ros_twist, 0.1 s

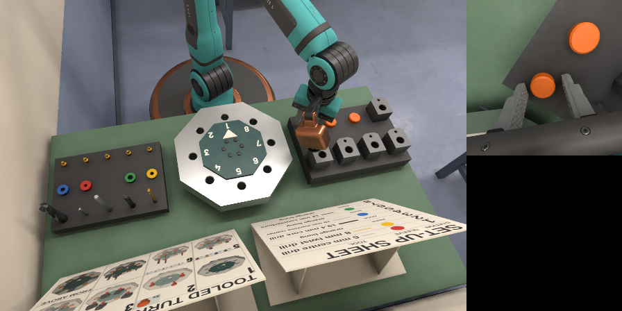R 429 278 62, 0 0 -100, 50 87 0, 46. Camera 905 34 777, -47 4 -88, 3 100 3

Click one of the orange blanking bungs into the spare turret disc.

twist: {linear: {x: 0.000, y: 0.000, z: 0.000}, angular: {x: 0.00, y: 0.00, z: 0.00}}
gripper: {position: 0.046}
